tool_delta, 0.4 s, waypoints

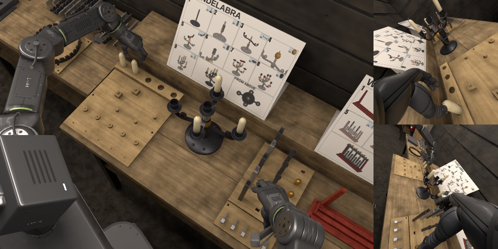R 189 866 221, 0 100 0, -18 0 98, 81, tips 13 -10 103, 18 89 104, 3 89 105, -11 90 102, -24 88 86. L -188 1064 835, 1 100 -1, -94 1 34, 41, tips 12 -12 104, 20 -66 105, 5 -66 105, -8 -34 55, -18 -33 50. Base. Camera 1190, 1 89 46, 100 -1 0

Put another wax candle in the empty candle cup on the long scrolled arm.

R500499500500500500500 L491509513499499500499t500500500i500500500m500500500r500500500l500500500 B500500500
